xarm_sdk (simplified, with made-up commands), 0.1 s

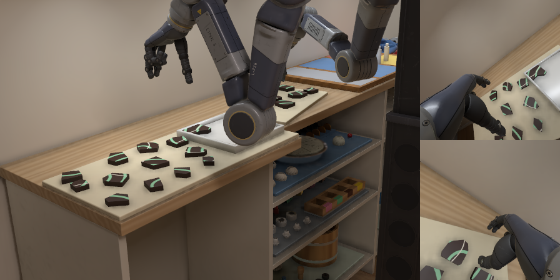R 567 -396 83, 0 1 -100, 99 -11 -1, 66, tips 15 6 124, 24 87 126, 7 87 125, -10 40 66, -22 39 59. L 397 248 233, 0 0 -100, -100 0 0, 96, tips 15 12 123, 23 -106 124, 6 -106 125, -10 -40 66, -21 -39 60. Base. Camera -543 1140 532, 64 -69 -34, -74 -67 -4
right.set_servo_cartesian([567.1, -396.2, 82.8, -179.7, -0.4, 83.7])
right.set_gripper_position(583)
right.move_thumb(15.2, 6.4, 124.2)
right.move_index(24.0, 87.2, 125.5)
right.move_middle(6.6, 87.4, 125.1)
right.move_ring(-9.8, 40.1, 65.8)
right.move_little(-21.5, 39.0, 59.5)
left.set_servo_cartesian([397.5, 247.6, 233.3, 179.9, 0.0, -90.0])
left.set_gripper_position(850)
left.move_thumb(15.0, 12.3, 123.0)
left.move_index(23.2, -105.5, 124.3)
left.move_middle(5.9, -106.2, 125.3)
left.move_ring(-9.8, -39.8, 66.2)
left.move_little(-21.1, -38.8, 59.7)
base.move(0.0, 0.0, 0.0)

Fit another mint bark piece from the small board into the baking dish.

right.set_servo_cartesian([574.3, -439.7, 73.9, -180.2, 0.0, 82.2])
right.move_thumb(15.3, 6.5, 124.2)
right.move_index(24.0, 86.5, 125.5)
right.move_middle(6.6, 87.6, 125.1)
right.move_ring(-9.8, 40.0, 65.8)
right.move_little(-21.7, 39.5, 58.9)
left.set_servo_cartesian([397.5, 247.2, 233.4, 179.9, 0.0, -90.0])
left.move_thumb(15.0, 12.0, 123.1)
left.move_index(23.3, -105.6, 124.3)
left.move_middle(6.0, -106.2, 125.3)
left.move_ring(-10.2, -39.6, 66.9)
left.move_little(-20.5, -38.7, 60.5)
base.move(-0.2, 0.0, 0.0)
